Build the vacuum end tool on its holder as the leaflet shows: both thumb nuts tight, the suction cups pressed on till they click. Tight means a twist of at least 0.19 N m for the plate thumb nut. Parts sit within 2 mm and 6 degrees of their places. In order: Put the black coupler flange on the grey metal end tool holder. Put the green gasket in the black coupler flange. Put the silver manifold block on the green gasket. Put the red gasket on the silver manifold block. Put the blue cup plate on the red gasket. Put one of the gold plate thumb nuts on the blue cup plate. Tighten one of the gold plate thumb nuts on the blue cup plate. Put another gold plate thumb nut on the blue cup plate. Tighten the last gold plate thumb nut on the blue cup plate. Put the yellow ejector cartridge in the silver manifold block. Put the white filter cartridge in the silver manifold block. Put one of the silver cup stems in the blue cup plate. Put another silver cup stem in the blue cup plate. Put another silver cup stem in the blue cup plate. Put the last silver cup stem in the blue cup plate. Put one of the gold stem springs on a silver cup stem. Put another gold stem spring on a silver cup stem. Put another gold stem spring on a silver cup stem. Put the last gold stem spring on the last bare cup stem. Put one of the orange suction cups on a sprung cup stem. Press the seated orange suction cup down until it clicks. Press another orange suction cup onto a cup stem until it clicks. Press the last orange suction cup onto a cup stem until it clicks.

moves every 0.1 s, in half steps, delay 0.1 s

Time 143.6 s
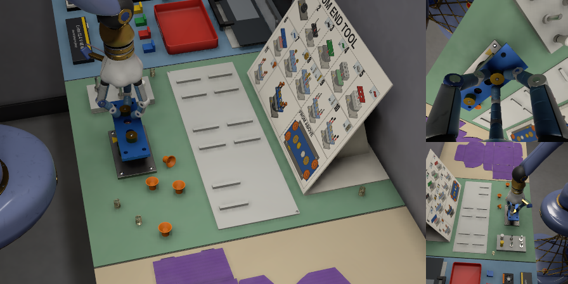C543 R454746543500600500583500555028t500479645i518511646m479509646e405630505

R500500500500392500500
R500500500500394500500i501500500e512502484
R500500500500394500500t500499500m500501500
R500500500500396500500
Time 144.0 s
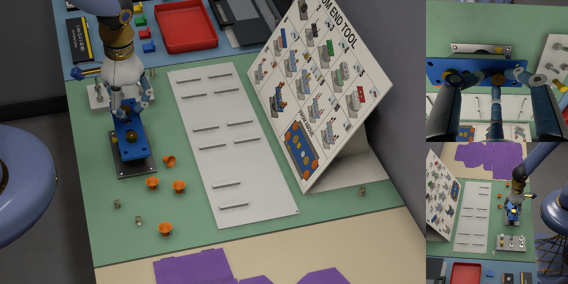C543 R453746543500600501515499599030t500478646i520512646m479510646e406631503

R500500500500396500500
R500500500500394500500
R500498500500394500500t500499500m500501500
R500498500499394499500
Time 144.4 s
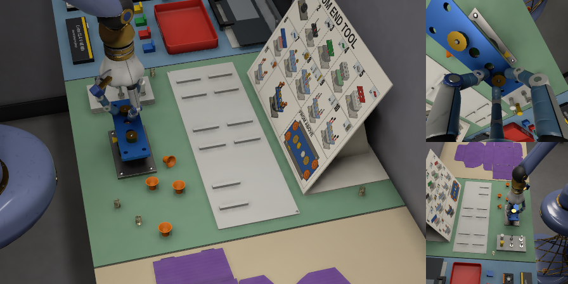C543 R453746543499600500431499572031t500477646i520512646m479511646e409631499

R500500500499402499500
R500500500500440500500
R501500499500478500500
hold
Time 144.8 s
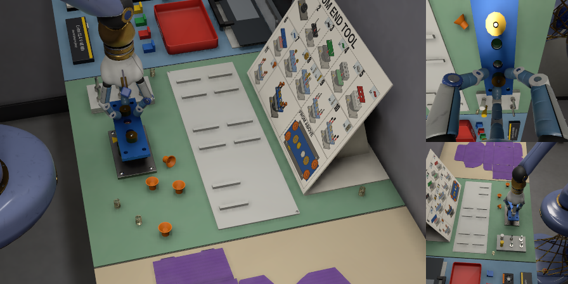C543 R453746543500600500405500532031t500476646i520512646m479512646e411632497

Rt500502500i498499500m502499500
Rt500504500i496498500m504498500
Rm504498500
Rt500504500i496498500m504498500
Rt500504501i500500501m500501500
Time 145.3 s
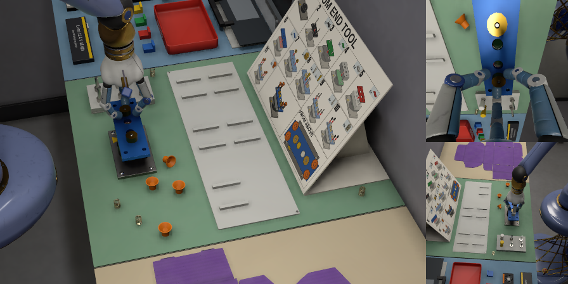C543 R453746543500600500405500532026t500479646i518510646m481510647e411632497

Ri501500500m500501500
Rt500501499i495497498m506497498
Rt500505497i489494495m512493495
Rt500509494i484491491m517490491
Rt500509495i484491491m517491491
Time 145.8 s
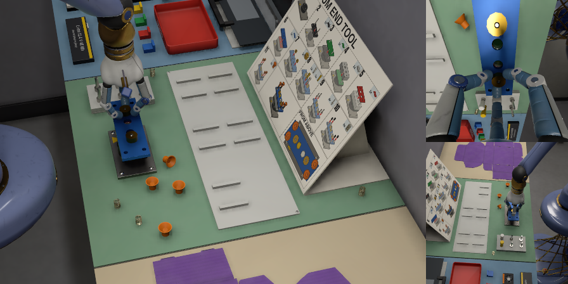C543 R453746543500600500405500532021t500484646i517509646m482510647e411632497

R500498500500508500500
R500498500500548500500t500507497
R501498499500588500500i484493492
R501498499500604500500
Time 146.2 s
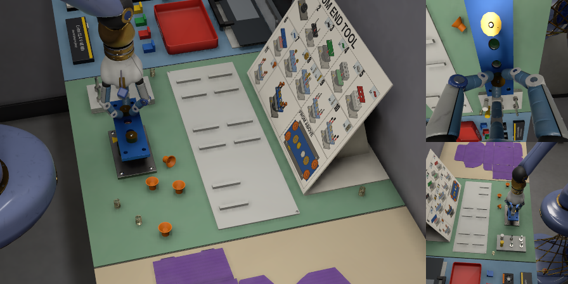C543 R453746543500600500416500555018t500485645i517508646m484509646e409632499

R500498500500608500500
R500498500500608500500
R501498499500608500500
R503498500500608500500
